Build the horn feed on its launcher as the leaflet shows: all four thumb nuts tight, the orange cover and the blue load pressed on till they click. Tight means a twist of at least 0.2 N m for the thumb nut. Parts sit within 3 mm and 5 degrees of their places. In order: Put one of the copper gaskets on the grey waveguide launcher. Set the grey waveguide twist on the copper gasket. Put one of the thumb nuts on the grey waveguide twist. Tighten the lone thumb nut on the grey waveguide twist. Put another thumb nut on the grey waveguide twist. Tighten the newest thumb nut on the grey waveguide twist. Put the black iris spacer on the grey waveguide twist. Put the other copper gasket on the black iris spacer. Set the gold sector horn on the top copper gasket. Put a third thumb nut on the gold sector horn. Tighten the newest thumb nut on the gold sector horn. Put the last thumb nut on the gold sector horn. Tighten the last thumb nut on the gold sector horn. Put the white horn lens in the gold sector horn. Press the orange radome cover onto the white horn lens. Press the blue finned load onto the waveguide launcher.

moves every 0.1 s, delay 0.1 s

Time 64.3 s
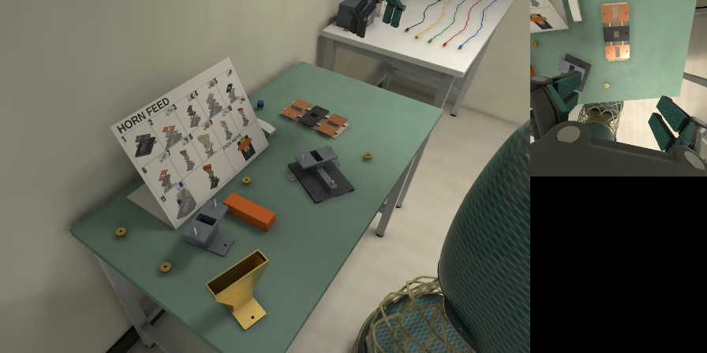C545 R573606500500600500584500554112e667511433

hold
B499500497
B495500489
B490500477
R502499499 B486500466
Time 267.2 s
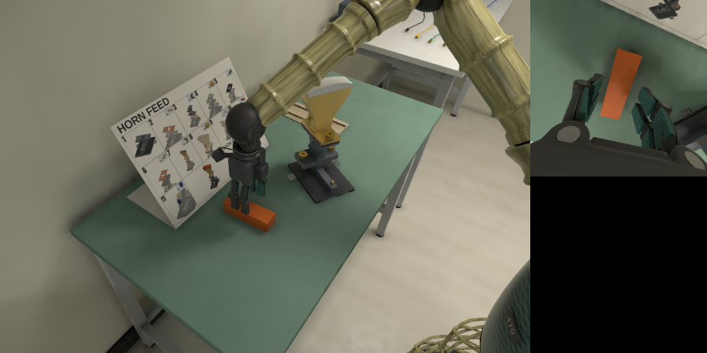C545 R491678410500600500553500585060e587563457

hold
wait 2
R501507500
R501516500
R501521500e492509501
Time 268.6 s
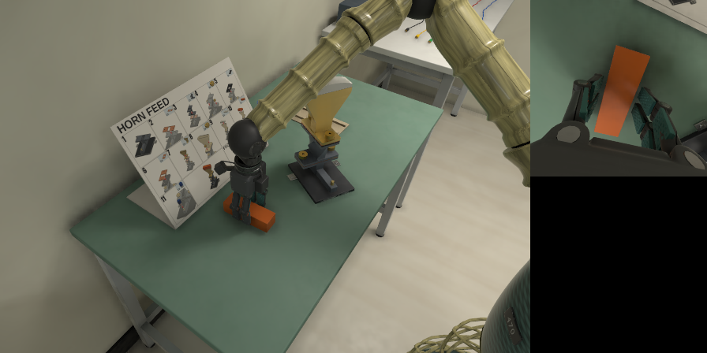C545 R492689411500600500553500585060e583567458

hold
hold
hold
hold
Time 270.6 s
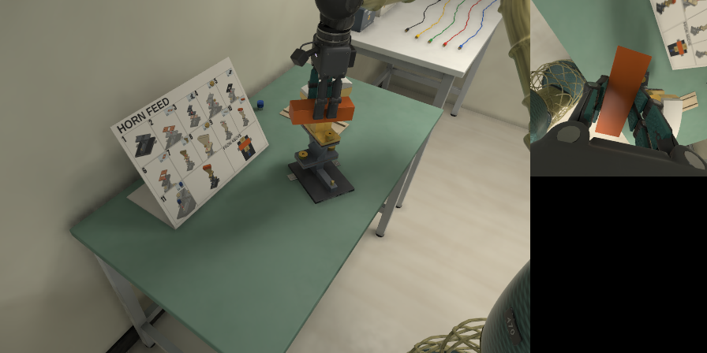C545 R535614430499600499476500597041e642569484

R516480534501484498500e509535520
R512485525501489499500e508519510
R507491512501494499500
hold
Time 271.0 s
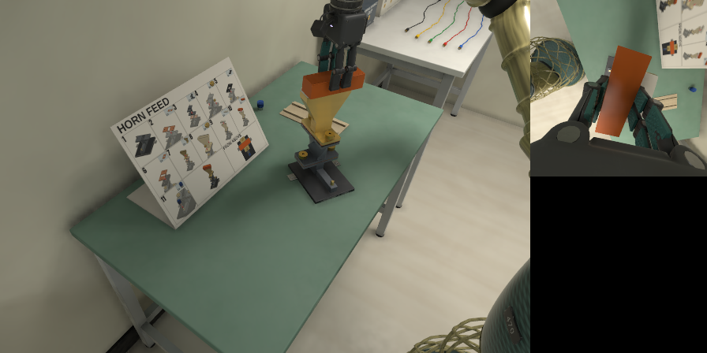C545 R540608441499600499460500592041e646580490

hold
hold
hold
hold
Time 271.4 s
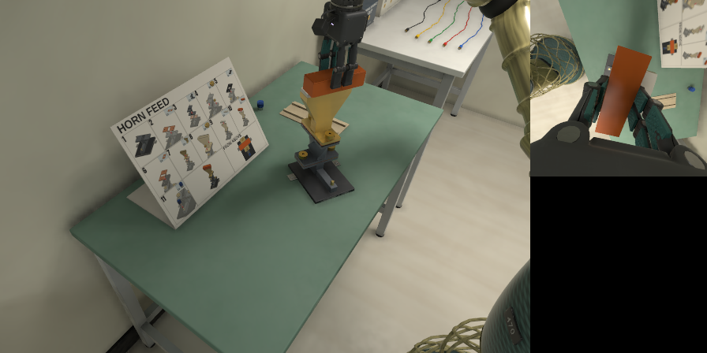C545 R540608442500600500460500591041e646580490

hold
R499500509
R499501520
R499502529500499501500
R498504532
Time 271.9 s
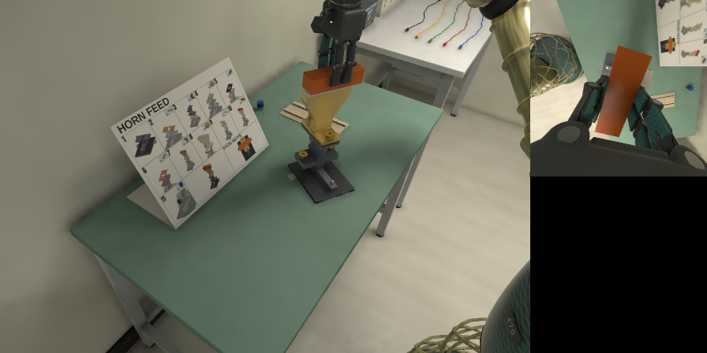C545 R540608447500600500459500591041e648583491

R499506522500500500500
R499506509
R500503502
hold
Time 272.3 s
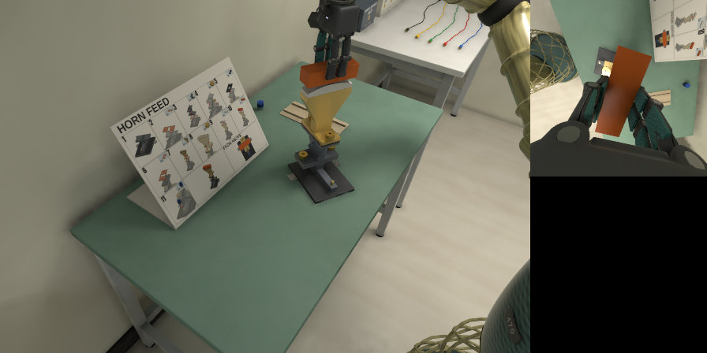C545 R539611455500600499459501591041e649586493

hold
hold
hold
R500502499
R500504499
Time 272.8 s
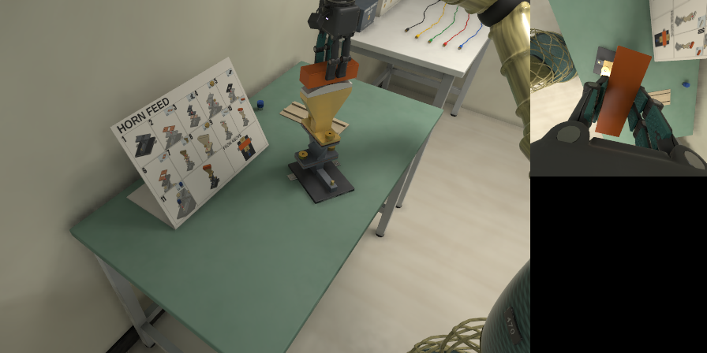C545 R539611456500600500459500591041e649586493

R500505499
R500505499
R500505499
R500505499
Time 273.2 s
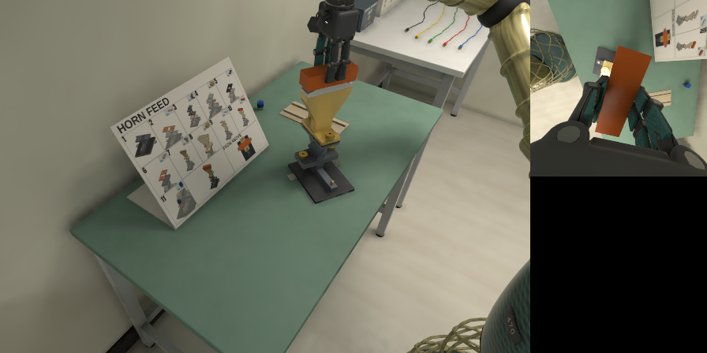C545 R539613455500600500459500591041e649587493

R500505499
R500506499
R500506499e500508503
R500505500e500508503
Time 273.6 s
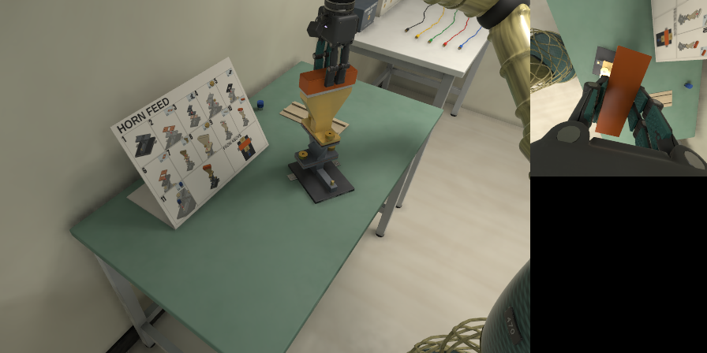C545 R539616455500600500459500591041e649589494

R500505500e501505502
R500504499e501502501
R500505499
R500505499
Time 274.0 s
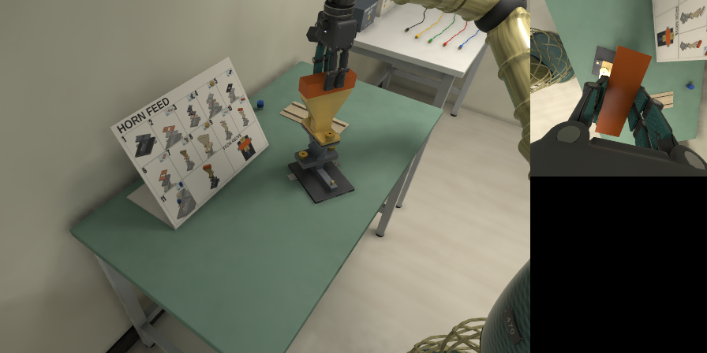C545 R539618456500600500459500591041e649590494

R500505499
R500505499
hold
R500502499
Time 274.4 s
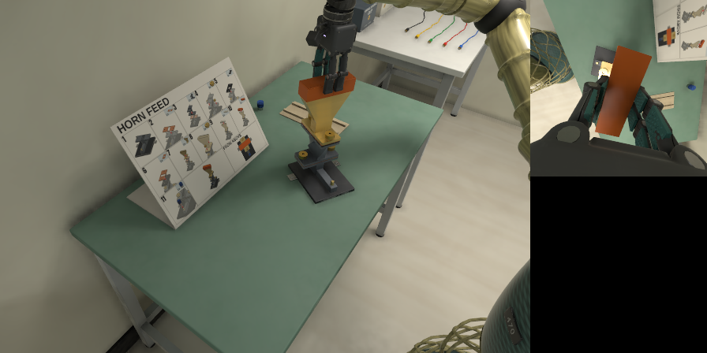C545 R539620456500600500459500591041e649591495

hold
hold
R500500499
R500498499
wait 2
R500499499499500501514
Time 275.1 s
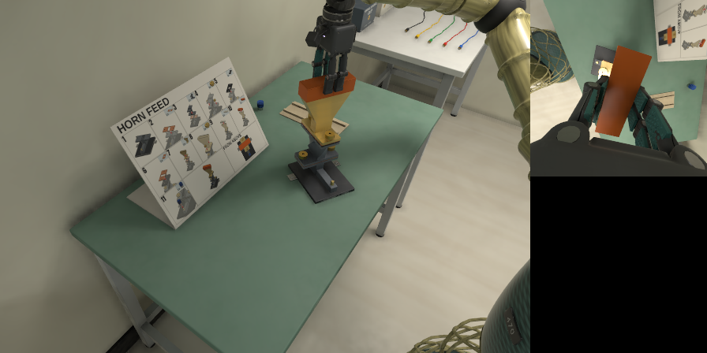C545 R539620456500600500459500591041e649591495

R500500499499500501509
hold
R500500499
hold
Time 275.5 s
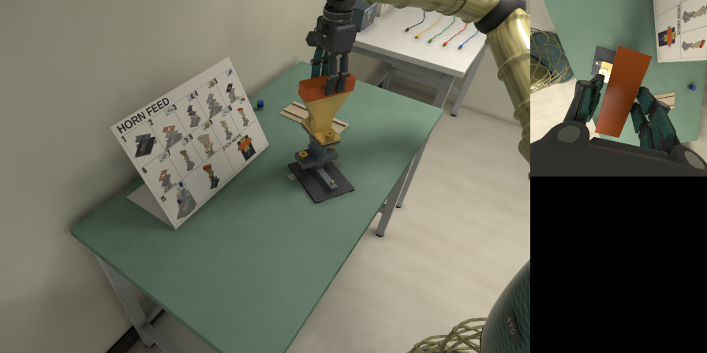C545 R539620456500600499459501591053e649591495

hold
hold
hold
R500484499
R500466500
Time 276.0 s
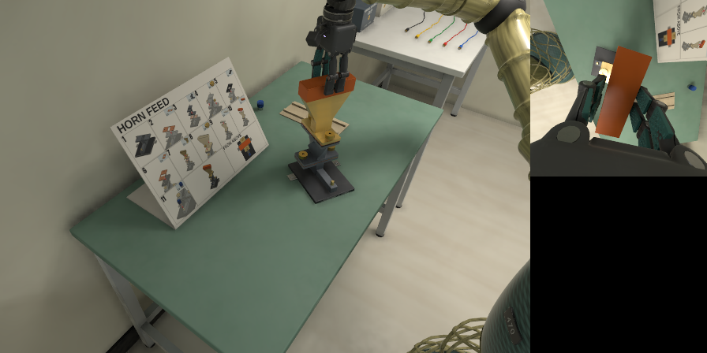C545 R539618456500600499459501591050e649590494

R497452506501503501500
R493452515500507501503
R486480529500513501503e495493497
R481515542500518502496
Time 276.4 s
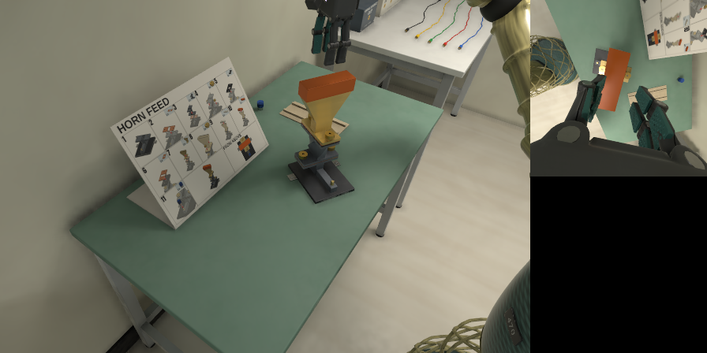C545 R536601462498600499469500595053e648582491

R479539546499519503500
R480545542500519503500
R481546539501518503500
R481546538501518503500
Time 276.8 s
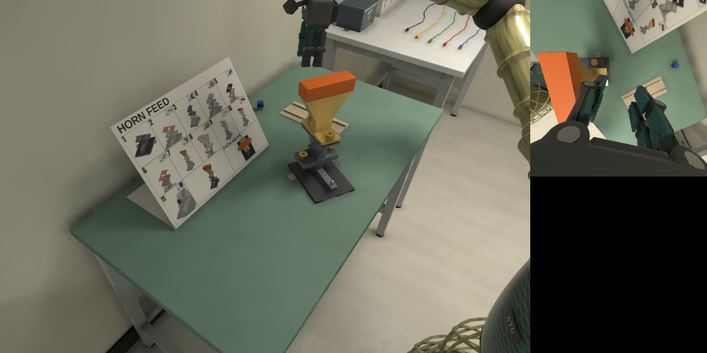C545 R527619481494600499496501600047e647590494

R480546539501518503500e496519506
R481547539501517503496e493519506
R481548541501517503500
R480547540501518503500
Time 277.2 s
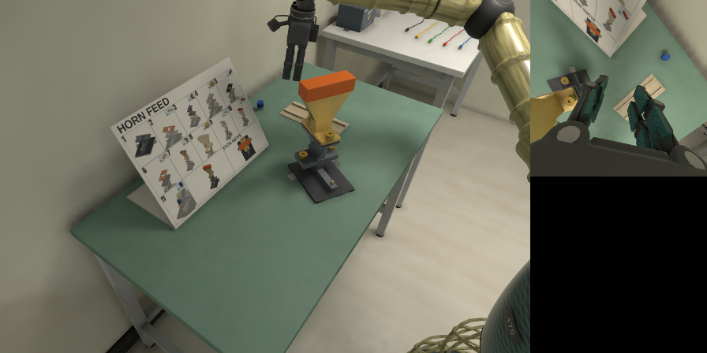C545 R519639499491600501522501598044e643596496

R480547538502518503500
R479546537502518503500
R480546538502518503500e482508500
R480545538503517503497e478510500
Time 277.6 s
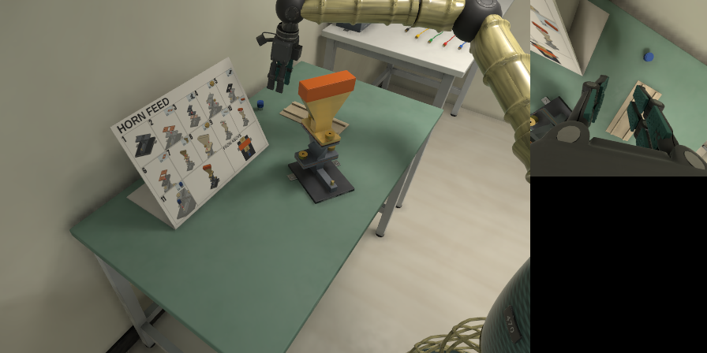C545 R510659516489599505547501588044e635597495

R481544536503516503500
R482540533502515503500
R486532526502513502500
R490524519502509502500
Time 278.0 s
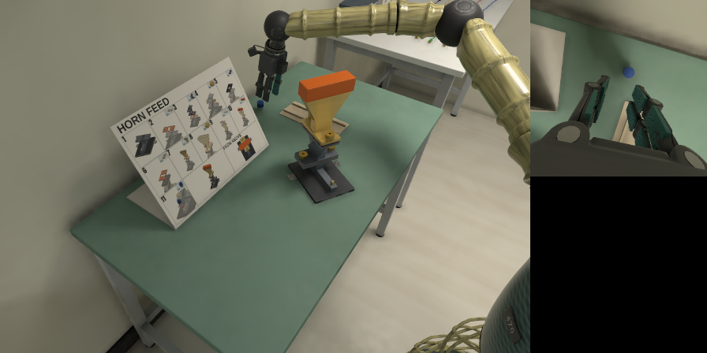C545 R502676530488599510565500576040e624599494

R495513510502505502500
hold
hold
hold
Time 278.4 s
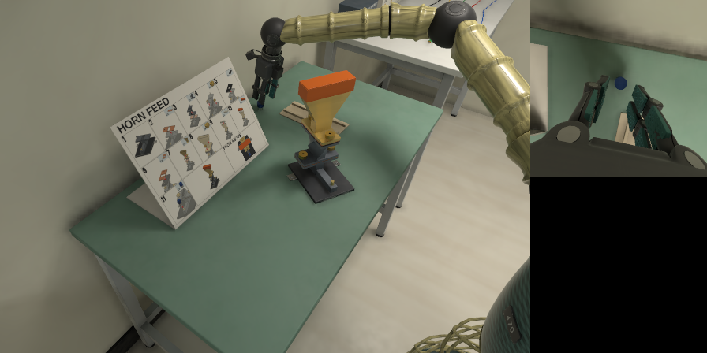C545 R501679533487598512568500573041e623600494

hold
hold
hold
hold
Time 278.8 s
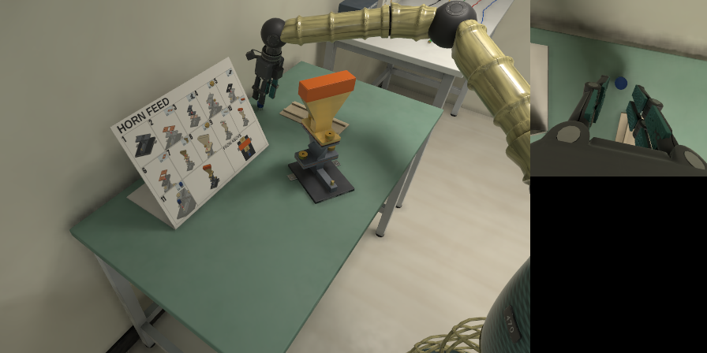C545 R501679532487598512568500573041e623600494

hold
hold
hold
R501500501
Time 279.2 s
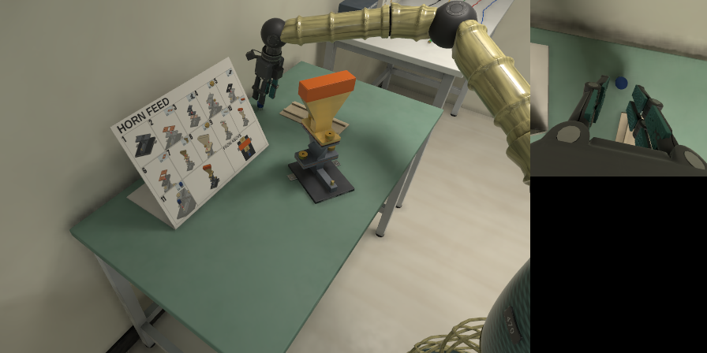C545 R501679532487598512568500573041e623600494

hold
hold
hold
hold
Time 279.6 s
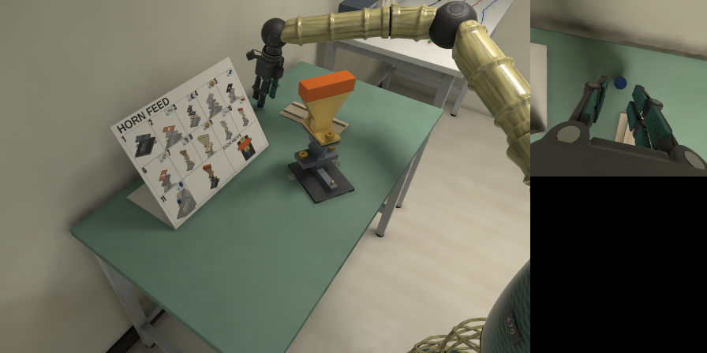C545 R501679533487598512568500573040e623600494

hold
hold
R500499498
hold
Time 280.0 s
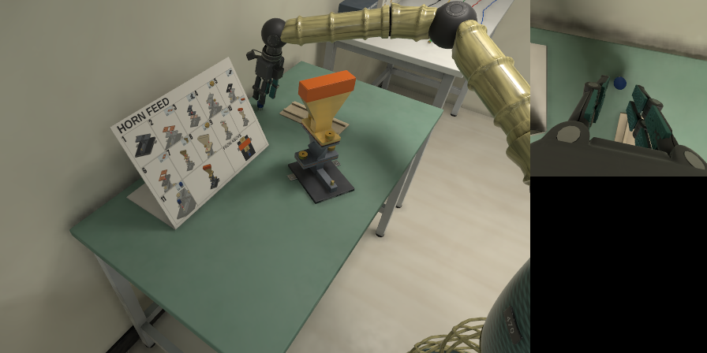C545 R501679533487598512568500573040e623600494

hold
hold
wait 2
R500498498
hold
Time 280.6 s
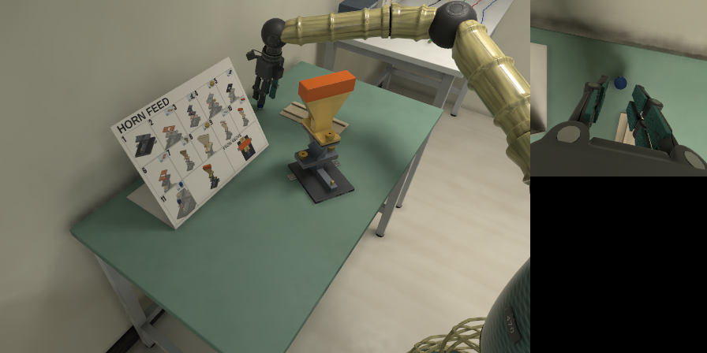C545 R501679533487598512568500573041e623600494

hold
hold
hold
hold
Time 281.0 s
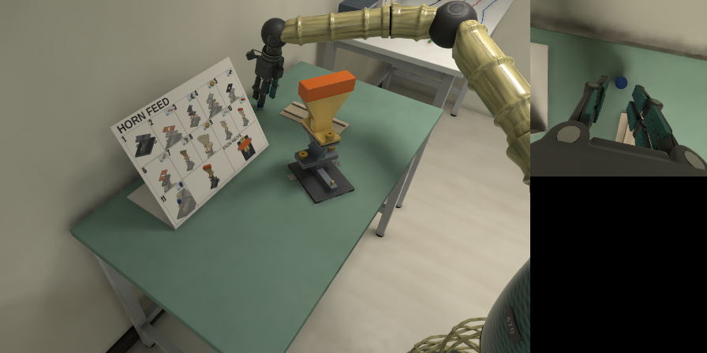C545 R501679532487598512568500573040e623600494

hold
hold
hold
R500500500
hold
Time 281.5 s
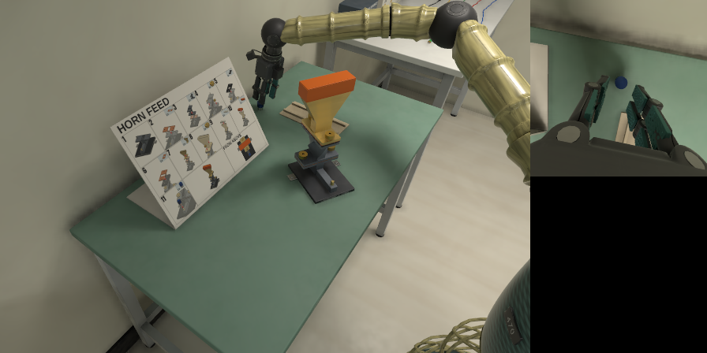C545 R501679532487598512568500573040e623600494

hold
hold
hold
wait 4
R500498498
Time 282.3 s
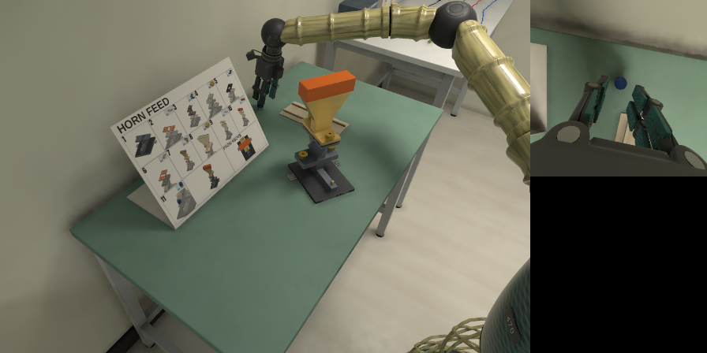C545 R501679533487598512568500573041e623600494

hold
hold
hold
hold
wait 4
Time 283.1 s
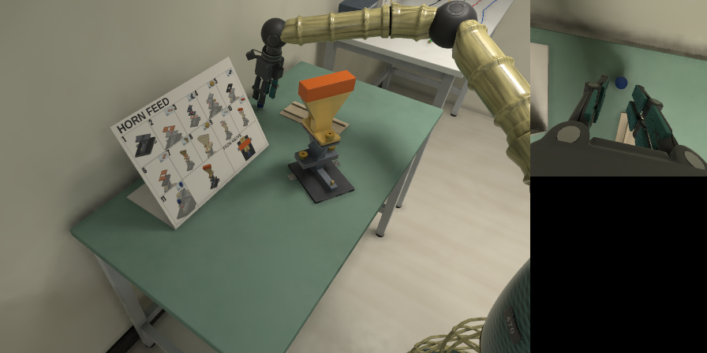C545 R501679532487598512568500573040e623600494

R501500500
hold
hold
hold
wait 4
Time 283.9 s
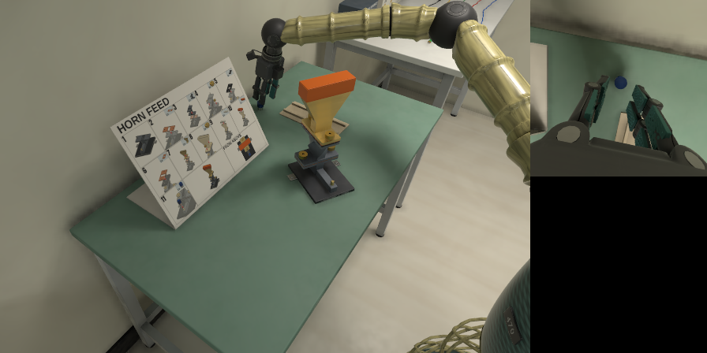C545 R501679533487598512568500573041e623600494

hold
R500499499
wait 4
R500498499
hold
hold
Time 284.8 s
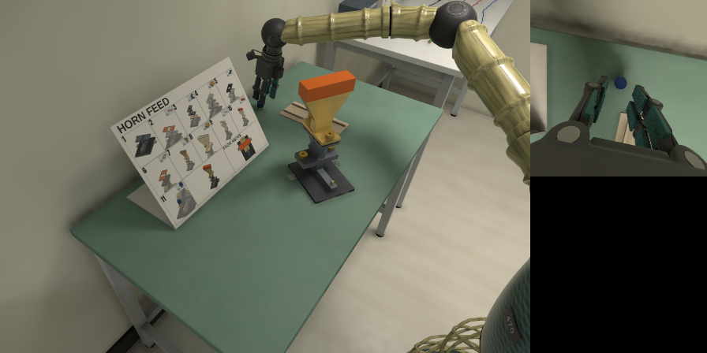C545 R501679533487598512568500573041e623600494

hold
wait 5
R500500499
hold
hold
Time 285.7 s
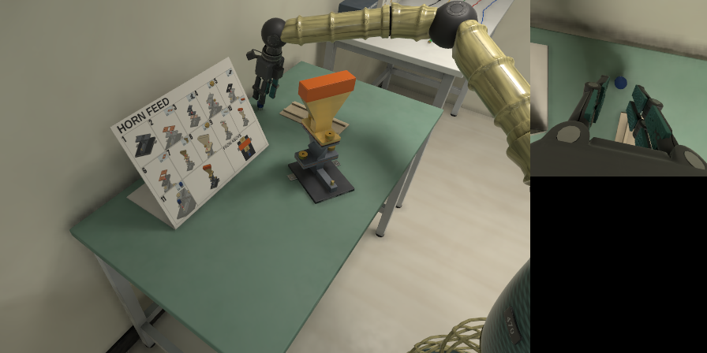C545 R501679533487598512568500573041e623600494

hold
hold
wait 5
R500506500500499500500
R501514501500497500500
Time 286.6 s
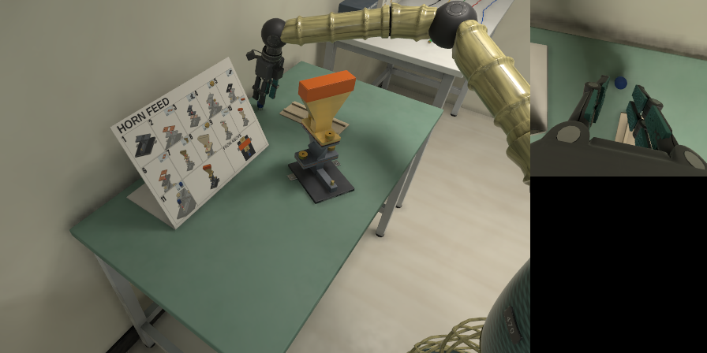C545 R501680533487598512568500574040e623600494

R501520501e498511503
R500519500500499500500
R500515500
R501510500
